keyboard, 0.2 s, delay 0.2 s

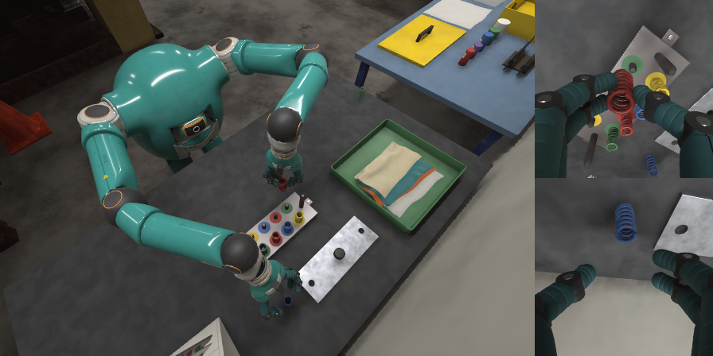R 9 672 55, 37 89 -26, 57 0 82, 50, tips 0 -34 145, 12 33 146, -12 33 146. L 14 614 356, 0 100 0, 96 0 -29, 15, tips 0 16 146, 12 -14 146, -12 -19 147. Base. Camera 777, -5 86 52, 100 5 0

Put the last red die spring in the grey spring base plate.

R> f3 s1 L> a7 f14 s16 x15
